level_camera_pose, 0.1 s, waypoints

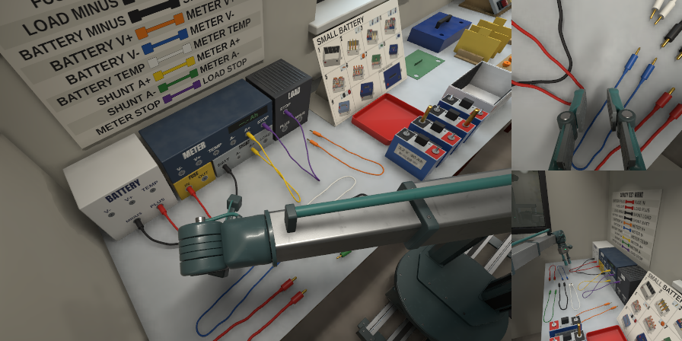R -84 602 230, 8 94 34, 97 0 -24, 25. Base. Camera 700, -5 80 60, 100 6 0
R479650308508594534597500476025 B500500500

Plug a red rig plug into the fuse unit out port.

R494653298518593531588499453025
